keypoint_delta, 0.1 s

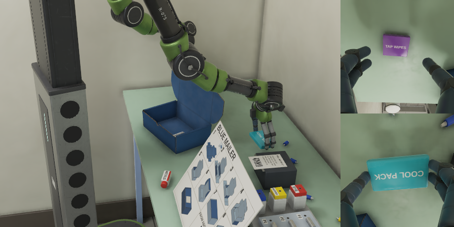R 345 977 1587, 10 99 8, 31 5 -95, 94, tips 0 -53 145, 12 57 147, -12 57 147. L 70 966 2021, -5 100 -4, 20 -3 -98, 86, tips 0 52 145, 12 -51 147, -12 -51 147. Base. Camera 1043, 0 48 87, 100 0 0

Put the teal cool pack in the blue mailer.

R450485471500500486498499517t500531497i500473500m500473500 L500500500500499495498500504t500501500i500499500m500499500 B500500500
